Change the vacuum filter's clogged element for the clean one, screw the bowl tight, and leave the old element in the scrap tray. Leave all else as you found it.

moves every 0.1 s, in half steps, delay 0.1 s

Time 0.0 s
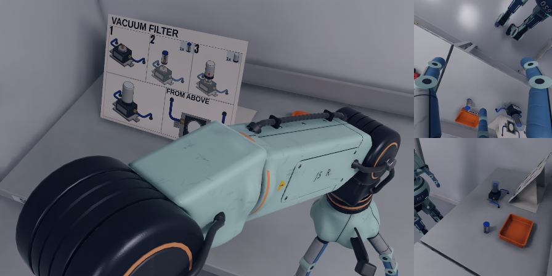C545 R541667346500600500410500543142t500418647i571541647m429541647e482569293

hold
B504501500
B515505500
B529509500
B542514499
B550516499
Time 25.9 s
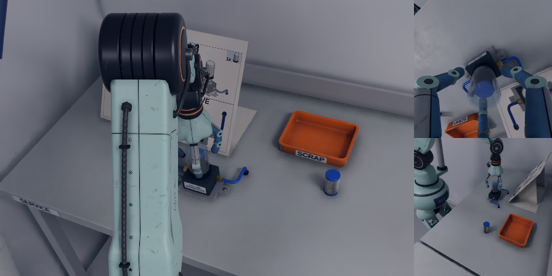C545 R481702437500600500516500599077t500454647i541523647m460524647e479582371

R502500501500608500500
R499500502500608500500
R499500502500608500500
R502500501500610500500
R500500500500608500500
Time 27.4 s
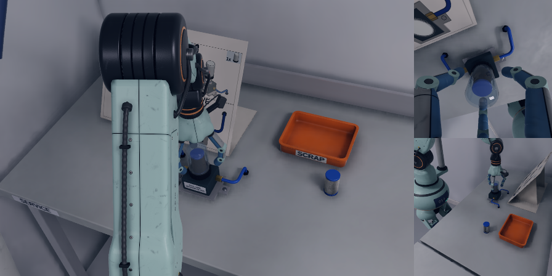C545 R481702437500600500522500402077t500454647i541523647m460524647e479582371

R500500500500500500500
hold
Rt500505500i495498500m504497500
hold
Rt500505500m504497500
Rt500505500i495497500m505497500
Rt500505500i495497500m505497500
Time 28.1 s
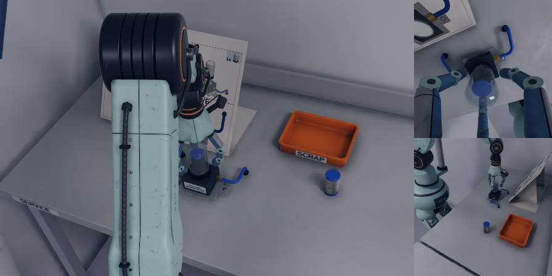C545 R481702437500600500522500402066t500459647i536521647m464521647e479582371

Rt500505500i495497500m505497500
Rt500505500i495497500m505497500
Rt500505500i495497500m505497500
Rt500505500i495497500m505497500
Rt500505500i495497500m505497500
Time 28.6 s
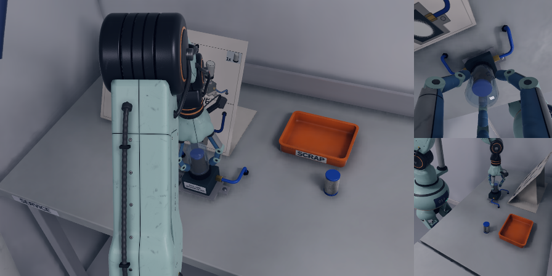C545 R481702437500600500522500402050t500466647i529517647m471516647e479582371

Rt500500499i495497500m505497500
Ri499499500m502499500
Rt500511497i487492495m513493495
Rt500522493i476486488m524487488
Rt500529488i467481480m532482480
hold
Rm530481481
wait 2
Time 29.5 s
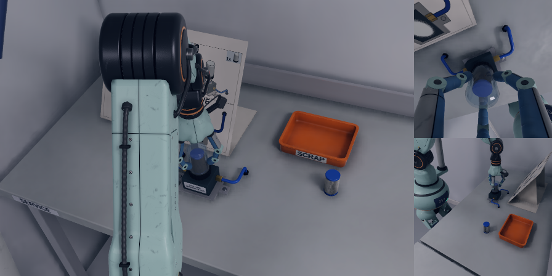C545 R481702437500600500522501402043t500469646i526515646m475515646e479582371

R501500498498486499500
R501498498498470499500
R501498498500464500500
R501498498500464500500
R501496498500464500500
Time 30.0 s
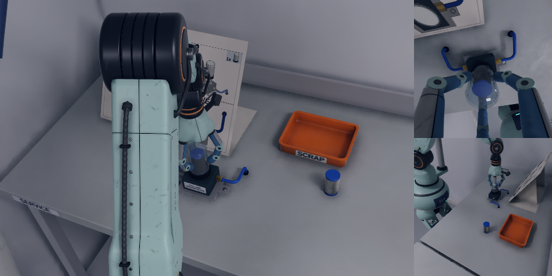C545 R481702437500600500545500411043t500469646i525515646m475514646e479583371

R501496498500464500500
R501498498500462500500
R501498498500464500500
R499498497500464500500
R499498497500464500500i470480482
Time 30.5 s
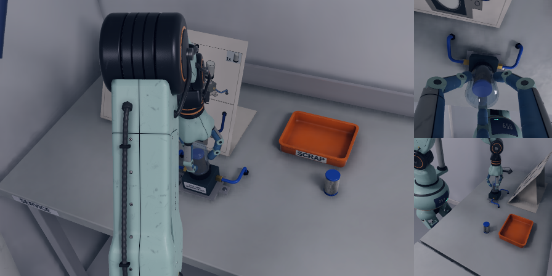C545 R481702437500600501573501431043t500469646i525515646m475514646e479582371

R499498497498464499500
R499498497498464499500
R499498497500464500500
R499496497500464500500
R499496497500464500500
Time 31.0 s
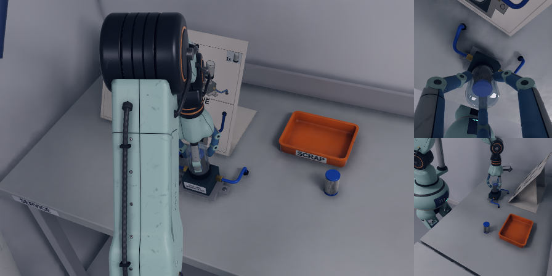C545 R481702437500600500591500459043t500469646i526515646m475514646e479583371

R499496497500464500500
R499496497500464500500
R499496497500464500500
R499496497500462500500
R499496497500462500500
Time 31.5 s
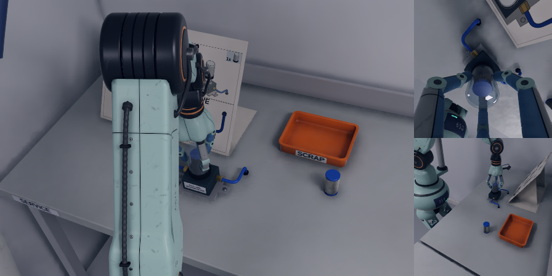C545 R481702437500600500600500493043t500469646i526515647m475515646e479582371

R499494497500464500500
R499494497500464500500
R499494497500464500500
R499494497500464500500
R499494496500464500500
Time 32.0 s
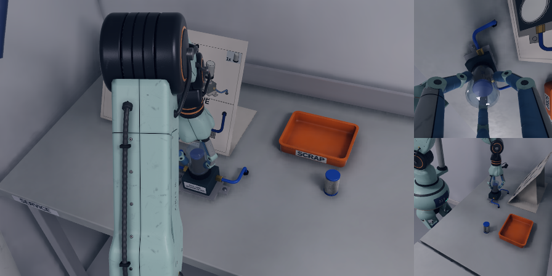C545 R481702437500600500596500527043t500469646i526515647m475515646e479582371

R499494496500464500500
R499494496500464500500t500526489i469480480
R499494496500466500500
R499494496498478499500
hold
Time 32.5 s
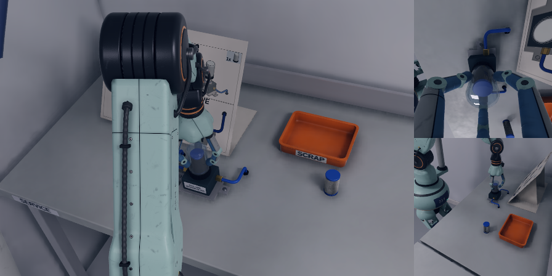C545 R481702437500600500585500553043t500469646i526515647m475515646e479583371

hold
R499494496500484500500
R499494496500470500500
R499494496500464500500
R499494496500464500500
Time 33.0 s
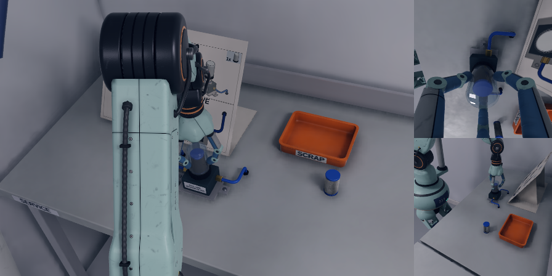C545 R481702437500600500573500568043t500470646i526515647m475515646e479583371

R499494496500464500500
R499496496500464500500i468480480m529480482
R499494496500464500500
R499494496500464500500
R501494496500464500500
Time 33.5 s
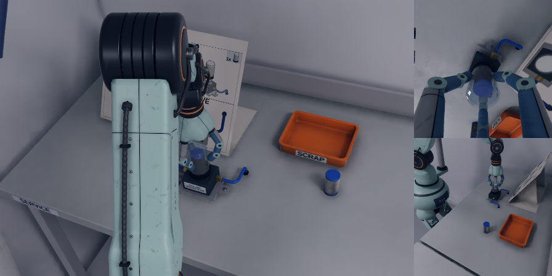C545 R481702437500600500546500589043t500470646i525516647m475515646e479582371

R501494496500464500500
R501494496500462500500
R501494496500464500500
R502494494500464500500
R502494494500464500500
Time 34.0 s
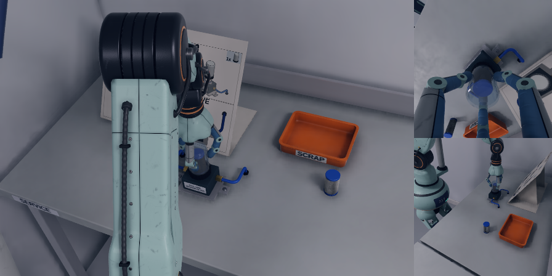C545 R481702437500600500514500599043t500470646i525516647m475515646e479582371

R503494497500464500500
R503492497500464500500
R501492496500464500500
R501492496500464500500
R501492496501462498500
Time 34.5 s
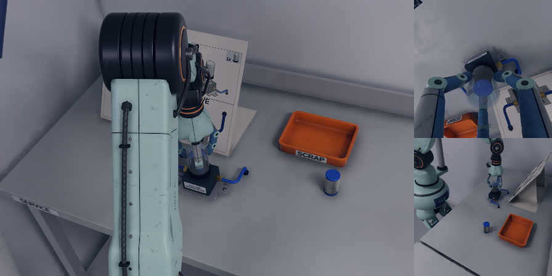C545 R481702438499600500480500598043t500470646i525516647m475515646e479582371

R501494496501464498500
R501494496500464500500i469478480m531480481
R501494496500464500500
R501494496500464500500
R501494498498464499500
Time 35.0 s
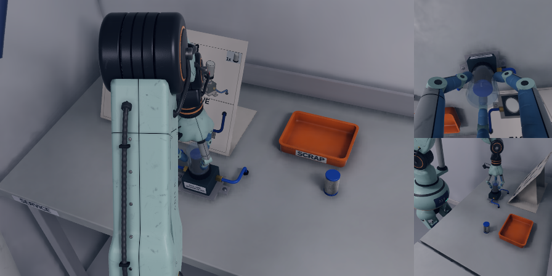C545 R481702438500600500448500585043t500470646i525516647m474515647e479582371

R501494498498462499500
R501494496500464500500
R501494496500464500500
R503494497500466500500
R503494497500478500500
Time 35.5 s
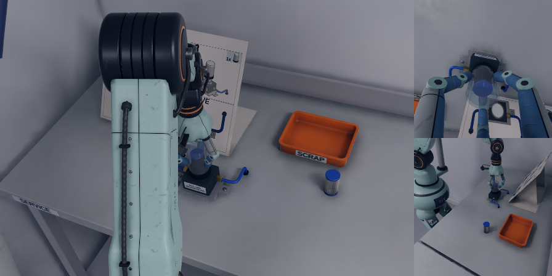C545 R481702438500600500423500563043t500470646i525516647m474515646e479583371

hold
hold
R501494498500484500500
R501496498500470500500
R501496496500464500500
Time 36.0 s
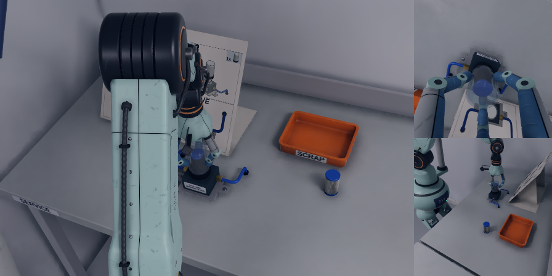C545 R481702438500600500414500551043t500470646i525516647m474515646e479583371

R501496496500462500500
R501494496500462500500
R501494496500464500500t500525490i470478480
R501496496500464500500
R503496497500462500500
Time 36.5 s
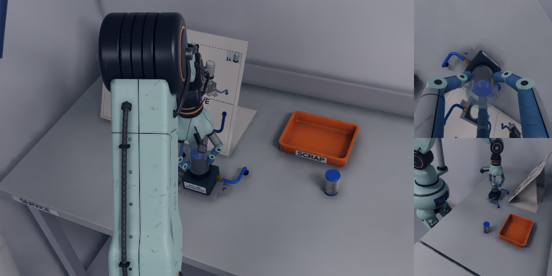C545 R481702437500600500402500519043t500470646i525516646m474514647e479582371

R503496497500462500500
R503496497500464500500
R503494497500464500500
R503494499500464500500
R503494499500462500500i471477480m532482481
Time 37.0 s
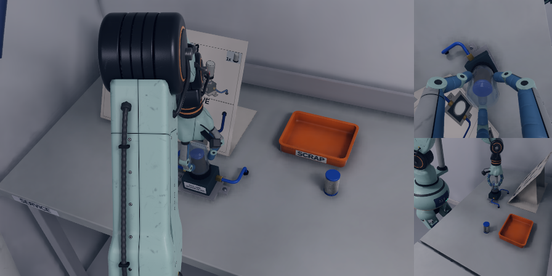C545 R481702437500600500401500484043t500469646i525516646m474514647e479582371

R503494497500462500500
R503494497500464500500
R503496497500464500500
R503494497500462500500
R503494497498462499500
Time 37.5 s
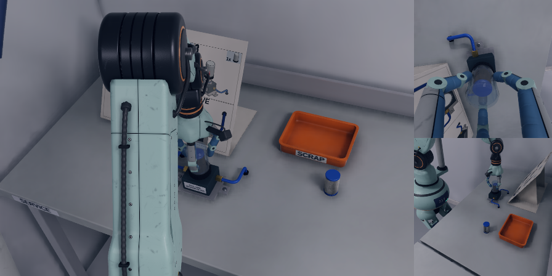C545 R481702437500600500413500451043t500469646i525515646m474514647e479582371

R503496497498464499500
R503496497500464500500
R503496497500464500500
R501496498500462500500
R503496499500462500500
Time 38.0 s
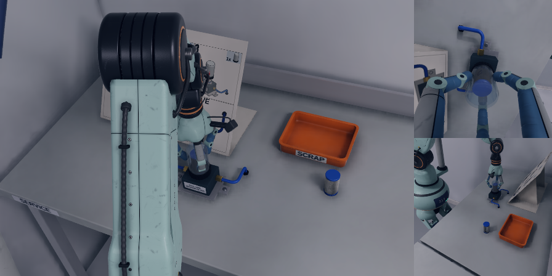C545 R481702437500600500435500424043t500469647i525515646m474514646e478582371

R503496499500464500500
R503494499500464500500
R503494499498462499500
R503494499498462499500
R502496501500466500500
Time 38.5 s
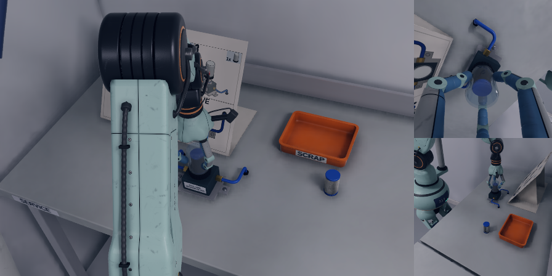C545 R481702437500600500465500406043t500469647i525515646m474514646e478582371

R502496501500480500500
R502494501500492500500
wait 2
Rt500520492i477483487m525486487
Rt500507498i492494497m509495497
Rt500499500i501500500m499500500
Rt500497500i503501500m497502500
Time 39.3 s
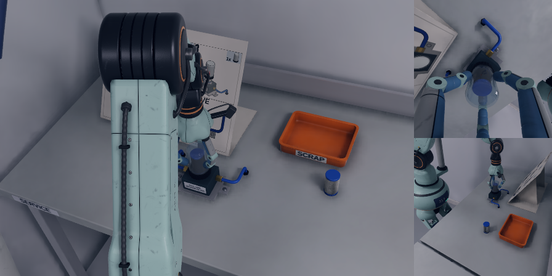C545 R481702437500600500474500404046t500468647i526515647m473515647e479582371

Rt500495500i504502500m496502500
R501498498t500484499i515508499m486508499
Rt500487500m486508499
Rt500491500i510506500m490506500
Rm497502500
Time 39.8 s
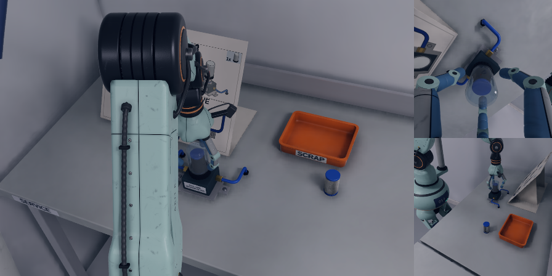C545 R481701437500600500473500404077t500453647i540523646m459523646e479582371

hold
Rt500501500
hold
hold
R499504502
R499506502
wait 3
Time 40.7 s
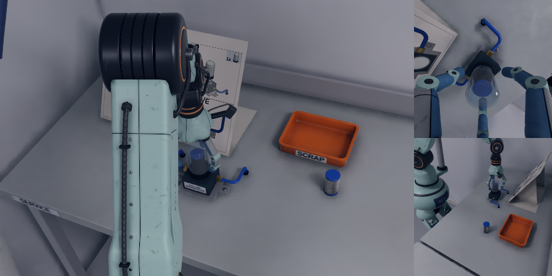C545 R481702437500600500473500404077t500454647i541524647m459523647e479582371

R500500500500546500500
R500498500500592500500
R500498500500606500500
R500500500500608500500
R500500500500610500500
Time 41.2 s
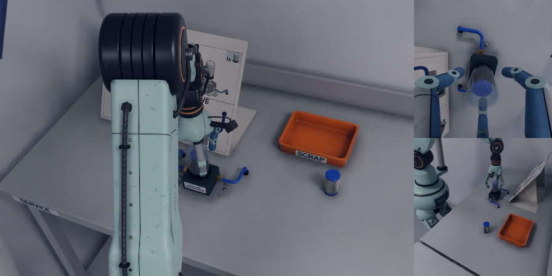C545 R481702437500600500414500448077t500454647i541524647m459523647e479582371

R500500500500608500500
R500500500500608500500
R499500502500608500500
R499500502500608500500
R498500499500608500500
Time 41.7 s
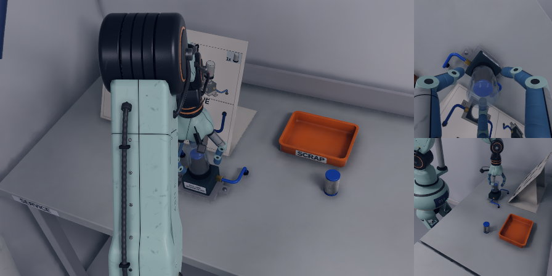C545 R481702437500600500411500546077t500454647i541524647m459523647e478582371

R499500497500610500500
R501500498500608500500
R502500501500610500500
R502502501500608500500
R500502500500608500500
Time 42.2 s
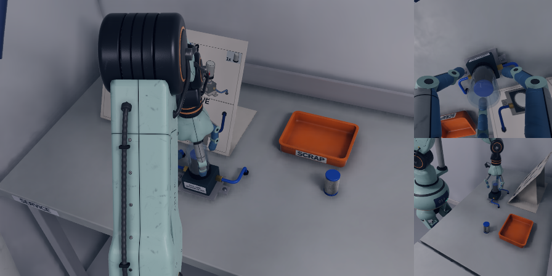C545 R481702437500600500495500600077t500454647i541524647m459523647e478583371

R500500500502608501500
R500500500502608501500
R500500500500608500500
R500500500500608500500
R500500500500608500500
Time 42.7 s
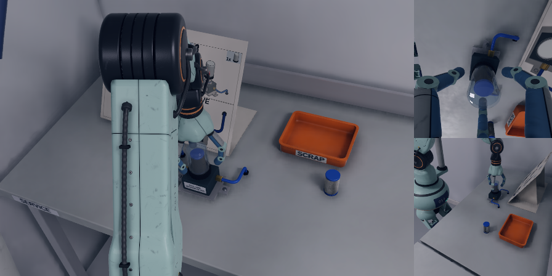C545 R481702437500600500583500556077t500454647i541524647m459523647e478583371

R500500500500610500500
R500500500500610500500
R500500500500608500500
R500500500500608500500
R500500500500608500500
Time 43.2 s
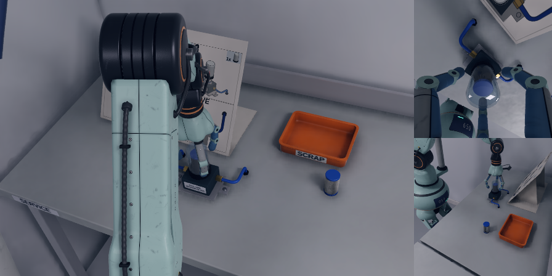C545 R481702437500600500590500457077t500454647i541524647m459523647e479583372

R500500500500608500500
R500500500501610498500
R500500500501602498500
R500500500500562500500
R500500500500520500500
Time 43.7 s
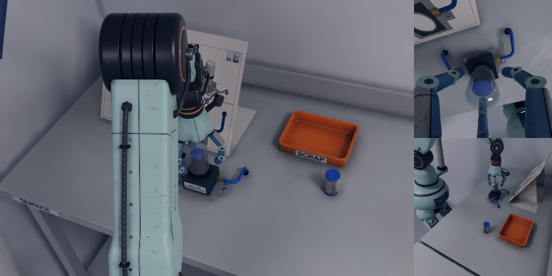C545 R481702437500600500523500403077t500454647i541524647m459523647e479583371

hold
R500500500500500500500
Rt500505500i496497500m505498500
hold
Rt500505500i496497500
Rt500505500i495497500m504497500
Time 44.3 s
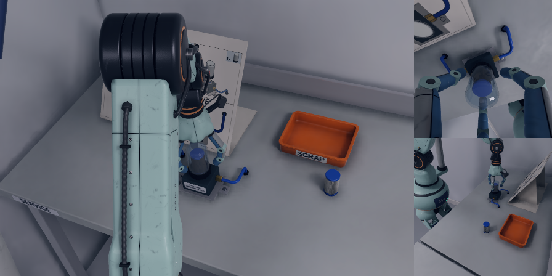C545 R481702437500600500522500402068t500458647i537521647m463521647e479583372

Rt500505500i495498500m504497500
Rt500505500i495498500m504497500
Rt500505500i495497500m505497500
Rt500506500i495497500m505497500
Rt500506500i495497500m505497500
